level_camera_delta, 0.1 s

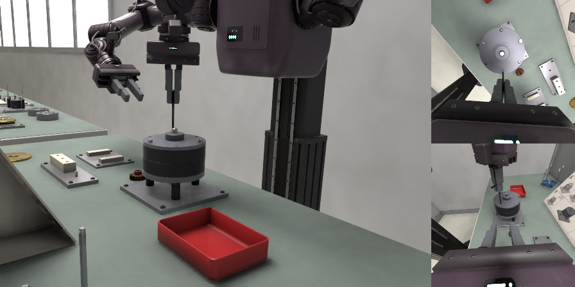R -205 102 962, 58 47 -67, -75 0 -66, 28. L -90 91 844, 0 100 0, -100 0 -4, 5. Base. Camera 293, 1 22 98, 100 -4 0

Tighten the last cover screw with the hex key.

R500500500 L500502500499511500495 B500500500
